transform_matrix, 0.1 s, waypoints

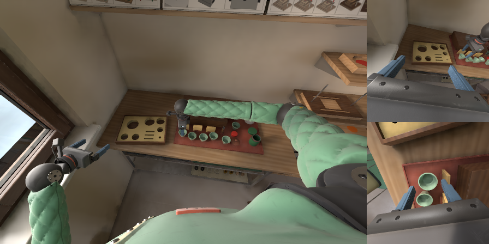R 667 -136 80, 0 0 -100, 97 -24 0, 66. L 532 295 286, 78 -37 -50, -43 -90 0, 110. Base. Head -13 52. Camera 133 -17 866, 59 -14 -79, -22 -97 0
right matrix: 0.242 0.970 0.000 0.667 0.970 -0.242 -0.002 -0.136 -0.002 0.000 -1.000 0.080; gripper: 0.066
left matrix: 0.455 -0.434 0.778 0.532 -0.219 -0.901 -0.374 0.295 0.863 0.000 -0.505 0.286; gripper: 0.110
base: 0.000 0.000 0.000
head: -0.226 0.909

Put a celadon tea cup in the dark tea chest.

right matrix: 0.255 0.967 -0.002 0.667 0.967 -0.255 0.001 -0.135 0.001 -0.003 -1.000 0.050
left matrix: 0.455 -0.432 0.779 0.532 -0.218 -0.902 -0.372 0.296 0.863 -0.001 -0.505 0.286
base: 0.000 0.000 0.001
head: -0.224 0.908
